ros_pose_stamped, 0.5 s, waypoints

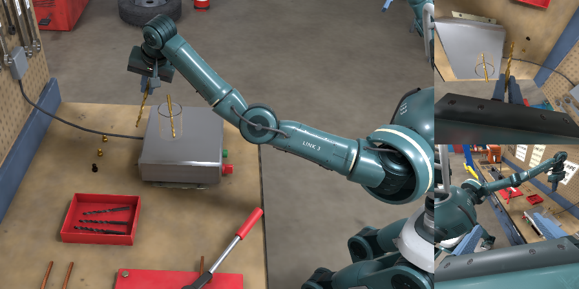R 382 -102 474, -24 85 -46, 87 40 28, 110. L 620 473 304, 38 -4 -93, 71 65 26, 9. Camera -228 1051 980, 54 -54 -65, -68 -73 3
right_pose: {position: {x: 0.3821, y: -0.1015, z: 0.4736}, orientation: {x: -0.398, y: -0.757, z: -0.376, w: 0.357}}
right_gripper: {position: 0.1100}
left_pose: {position: {x: 0.6196, y: 0.4735, z: 0.3035}, orientation: {x: 0.413, y: 0.890, z: 0.060, w: 0.183}}
left_gripper: {position: 0.0087}

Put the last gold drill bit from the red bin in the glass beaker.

right_pose: {position: {x: 0.3820, y: -0.1013, z: 0.4737}, orientation: {x: -0.398, y: -0.757, z: -0.376, w: 0.357}}
left_pose: {position: {x: 0.6608, y: 0.3837, z: 0.3126}, orientation: {x: 0.218, y: 0.935, z: -0.037, w: 0.277}}
left_gripper: {position: 0.0000}
